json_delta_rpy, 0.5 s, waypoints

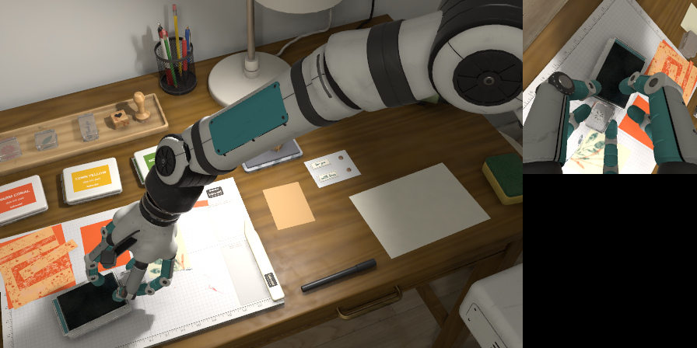R 437 619 812, -2 54 -84, 96 -22 -16, 49, tips 0 -31 146, 31 -10 145, 19 26 145, -19 29 146, -31 -12 146. Camera -65 578 1589, 60 -24 -76, -37 -93 -1

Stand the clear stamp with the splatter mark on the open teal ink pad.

{"arm": {"position": {"x": 0.2, "y": -0.6, "z": 12.6}, "rotation": {"roll": -0.1, "pitch": 0.0, "yaw": 0.0}, "grip": 0.33, "thumb": {"thumb_x": 0.0, "thumb_y": -2.4, "thumb_z": 1.1}, "index": {"index_x": 1.4, "index_y": -0.1, "index_z": 1.0}, "middle": {"middle_x": 1.4, "middle_y": 1.5, "middle_z": 1.3}, "ring": {"ring_x": -2.0, "ring_y": -2.0, "ring_z": 1.0}, "little": {"little_x": -1.5, "little_y": 2.2, "little_z": 1.2}}}
